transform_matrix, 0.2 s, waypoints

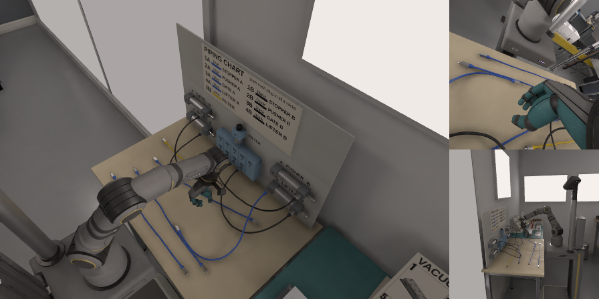R 423 -49 134, 25 -18 -95, -79 54 -31, 20, tips 12 23 104, 18 56 105, 3 56 106. Base. Camera 106 -515 1058, 43 49 -75, 76 -65 1
matrix: -0.567 -0.785 0.250 0.423 -0.824 0.536 -0.184 -0.049 0.010 -0.310 -0.951 0.134; gripper: 0.020; thumb: 0.012 0.023 0.104; index: 0.018 0.056 0.105; middle: 0.003 0.056 0.106
base: 0.000 0.000 0.000

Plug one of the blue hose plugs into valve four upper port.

matrix: -0.414 -0.891 0.188 0.384 -0.910 0.401 -0.104 -0.037 0.018 -0.215 -0.977 0.112; gripper: 0.021; index: 0.018 0.056 0.106
